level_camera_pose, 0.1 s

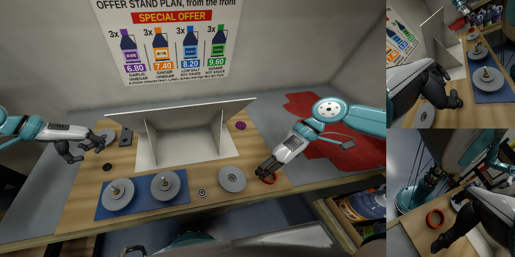R 274 445 215, -1 100 0, -87 -1 -48, 96, tips 15 -21 118, 21 110 122, 4 110 123. L -316 385 220, 13 97 -20, -82 0 -57, 17, tips 17 -25 107, 17 -69 108, 6 -43 74. Base. Camera 526, 0 75 66, 100 0 0
R569611304499600500413499452096t500500500i500500500m500500500 L421596305513597480418500443017t500500500i500500500m500500500 B500500500

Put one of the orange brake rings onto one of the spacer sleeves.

R569612304499600500413499451096t500504502i500487503m500489502 L412594314506599492421500439017
